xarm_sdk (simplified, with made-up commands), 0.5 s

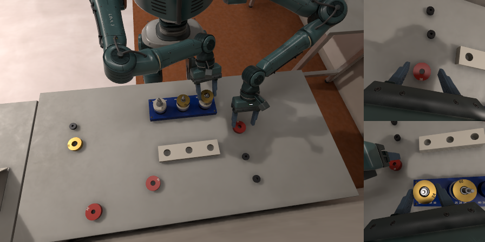R 339 99 110, 48 9 -87, 17 -99 -1, 55. L 463 238 64, 50 -1 -87, 0 -100 1, 72. Base. Camera 729 -79 787, -39 8 -92, 13 99 3
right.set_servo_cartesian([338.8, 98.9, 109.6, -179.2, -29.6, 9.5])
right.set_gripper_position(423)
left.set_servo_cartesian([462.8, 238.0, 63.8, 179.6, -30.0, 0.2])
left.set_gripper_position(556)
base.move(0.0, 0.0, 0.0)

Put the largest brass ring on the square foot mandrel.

right.set_servo_cartesian([339.0, 99.9, 104.3, -179.2, -29.6, 9.5])
right.set_gripper_position(340)
left.set_servo_cartesian([462.6, 238.0, 63.8, 179.6, -30.0, 0.2])
base.move(-0.1, 0.0, 0.0)
